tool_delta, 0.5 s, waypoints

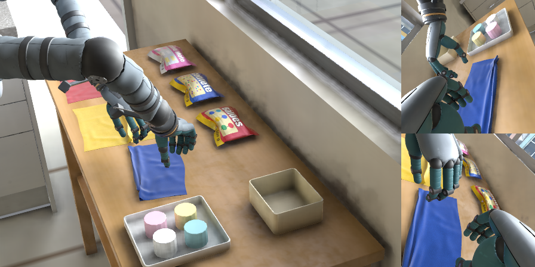R -127 865 1319, -4 100 7, 30 -6 95, 39, tips 14 20 124, 21 74 125, 4 73 125, -13 74 122, -28 76 109. L -235 863 1420, 12 99 0, -75 9 66, 39, tips 15 -20 124, 21 -74 125, 4 -74 125, -13 -74 122, -28 -76 110. Camera 940, -3 52 85, 100 6 0

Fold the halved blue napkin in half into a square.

R519529518501505470501t500500500i500500500m500500500r500500500l500500500 L505484511499498539499t500500500i500501500m500501500r500501500l500500500
